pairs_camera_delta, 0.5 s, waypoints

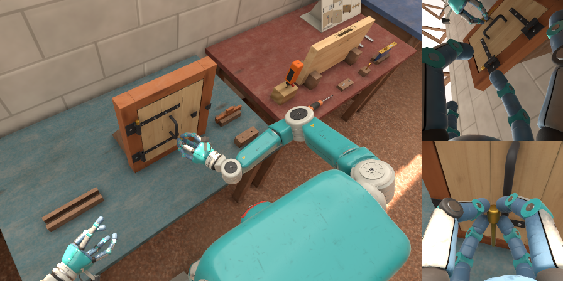R -103 1 1027, -80 -47 38, 43 0 90, 16, tips 0 -13 123, 14 0 123, 0 16 123, -14 0 124. L -311 261 841, 51 -63 58, -15 60 78, 126, tips 0 74 123, 35 0 123, 0 -75 123, -5 0 122. Camera 1078, 11 -55 -83

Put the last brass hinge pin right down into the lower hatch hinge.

R: position x=-97 y=+13 z=-32 rotation rx=-0.1 ry=-0.1 rz=+0.0 grip=-15 thumb thumb_x=+0 thumb_y=+4 thumb_z=-1 index index_x=-8 index_y=+0 index_z=-4 middle middle_x=+0 middle_y=-8 middle_z=-4 ring ring_x=+8 ring_y=+0 ring_z=-4 | L: position x=+0 y=+0 z=+0 thumb thumb_x=+0 thumb_y=+1 thumb_z=+0 index index_x=+0 index_y=+0 index_z=+0 middle middle_x=+0 middle_y=+1 middle_z=+0 ring ring_x=+0 ring_y=+0 ring_z=+0
